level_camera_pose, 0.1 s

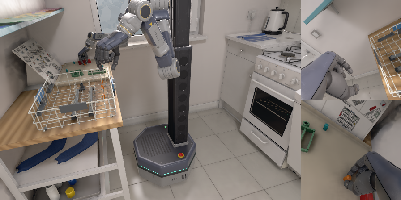R -595 483 1539, 0 100 0, -100 0 -7, 2, tips 15 35 125, 16 60 126, 7 44 74, -10 40 66, -21 39 59. L -177 231 668, -17 98 -4, 86 17 49, 17, tips 15 -24 124, 15 -69 125, 6 -43 75, -10 -41 66, -21 -40 59. Base. Camera 1328, -3 50 87, 100 6 0
R351621635500600500400500493002t500500500i500500500m500500500r500500500l500500500 L456558417483598496586517549017t500500500i500500500m500500500r500500500l500500500 B500500500

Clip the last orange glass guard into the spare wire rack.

R351621635500600500400500493000t501506498i501494498m500500497r500500497l501500497 Lm500499501
